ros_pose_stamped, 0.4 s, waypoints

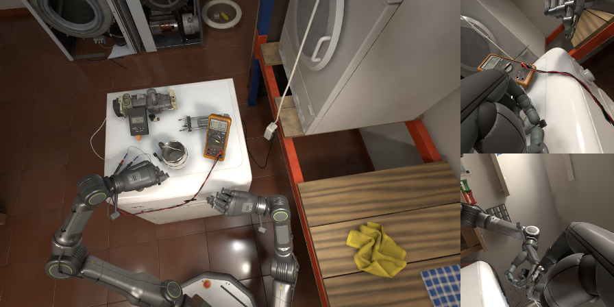R 490 314 61, -15 91 -40, -60 24 76, 0, tips 19 46 148, 19 66 148, 8 54 75, -12 51 67, -26 49 60. L 430 526 36, 32 0 -95, -81 51 -28, 0, tips 20 -43 128, 22 -67 129, 8 -52 80, -12 -49 72, -25 -48 65. Camera 372 153 965, 31 22 -93, 59 -81 1
right_pose: {position: {x: 0.4904, y: 0.3143, z: 0.0606}, orientation: {x: -0.306, y: 0.778, z: 0.537, w: 0.116}}
right_gripper: {position: 0.0000}
right_thumb: {thumb_x: 0.0186, thumb_y: 0.0459, thumb_z: 0.1476}
right_index: {index_x: 0.0192, index_y: 0.0663, index_z: 0.1485}
right_middle: {middle_x: 0.0079, middle_y: 0.0537, middle_z: 0.0750}
right_ring: {ring_x: -0.0121, ring_y: 0.0515, ring_z: 0.0666}
right_little: {little_x: -0.0261, little_y: 0.0493, little_z: 0.0604}
left_pose: {position: {x: 0.4304, y: 0.5257, z: 0.0356}, orientation: {x: -0.486, y: 0.859, z: -0.080, w: 0.142}}
left_gripper: {position: 0.0000}
left_thumb: {thumb_x: 0.0204, thumb_y: -0.0431, thumb_z: 0.1281}
left_index: {index_x: 0.0221, index_y: -0.0665, index_z: 0.1291}
left_middle: {middle_x: 0.0077, middle_y: -0.0519, middle_z: 0.0804}
left_ring: {ring_x: -0.0118, ring_y: -0.0490, ring_z: 0.0716}
left_little: {little_x: -0.0255, little_y: -0.0479, little_z: 0.0648}

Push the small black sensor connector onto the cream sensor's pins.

right_pose: {position: {x: 0.4923, y: 0.3165, z: 0.0576}, orientation: {x: -0.295, y: 0.794, z: 0.516, w: 0.127}}
right_gripper: {position: 0.0001}
right_thumb: {thumb_x: 0.0246, thumb_y: 0.0829, thumb_z: 0.1286}
right_index: {index_x: 0.0271, index_y: 0.0299, index_z: 0.1277}
right_middle: {middle_x: 0.0078, middle_y: 0.0534, middle_z: 0.0751}
right_ring: {ring_x: -0.0122, ring_y: 0.0517, ring_z: 0.0662}
right_little: {little_x: -0.0257, little_y: 0.0493, little_z: 0.0605}
left_pose: {position: {x: 0.4414, y: 0.4775, z: 0.0430}, orientation: {x: -0.538, y: 0.815, z: -0.168, w: 0.134}}
left_gripper: {position: 0.0004}
left_thumb: {thumb_x: 0.0207, thumb_y: -0.0474, thumb_z: 0.1267}
left_index: {index_x: 0.0230, index_y: -0.0636, index_z: 0.1281}
left_middle: {middle_x: 0.0077, middle_y: -0.0531, middle_z: 0.0771}
left_ring: {ring_x: -0.0118, ring_y: -0.0500, ring_z: 0.0696}
left_little: {little_x: -0.0255, little_y: -0.0489, little_z: 0.0628}
